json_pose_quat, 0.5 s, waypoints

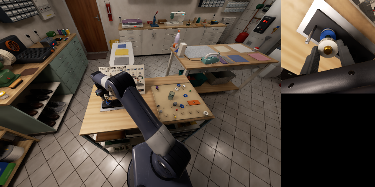R 563 361 123, -1 0 -100, 81 -58 -1, 37. Base. Head -8 49. Camera 19 143 754, 65 -10 -75, -15 -99 0
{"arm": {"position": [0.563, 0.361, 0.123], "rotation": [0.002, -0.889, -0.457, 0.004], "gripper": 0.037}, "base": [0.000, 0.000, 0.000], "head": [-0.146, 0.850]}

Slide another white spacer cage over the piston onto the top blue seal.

{"arm": {"position": [0.562, 0.361, 0.078], "rotation": [0.002, -0.890, -0.457, 0.002], "gripper": 0.027}, "head": [-0.148, 0.850]}
